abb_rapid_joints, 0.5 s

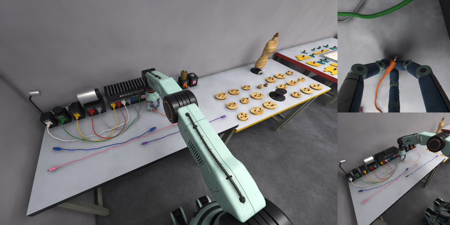R joints -4 65 34 -1 72 64, 678 48 22, 0 0 -100, 50 -86 0, 12, tips 0 -17 147, 11 7 147, -10 7 148. Torso joints 255. Base. Camera 47 181 681, 62 -24 -75, -37 -93 0
MoveAbsJ [-3.9,65.2,34.1,-0.5,72.0,63.7], vmax, fine, tool0;
g_MoveTo 12.1;
Set_thumb [0.0,-17.5,147.3];
Set_index [10.5,6.7,147.0];
Set_middle [-9.9,7.0,147.5];
Set_torso [254.9];
Set_base [0.0,0.0,0.0];

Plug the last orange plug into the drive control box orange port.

MoveAbsJ [-3.9,64.5,34.0,-0.5,72.7,63.7], vmax, fine, tool0;
g_MoveTo 0.0;
Set_thumb [0.0,-12.6,145.8];
Set_index [8.5,2.2,144.9];
Set_middle [-9.3,3.4,146.6];
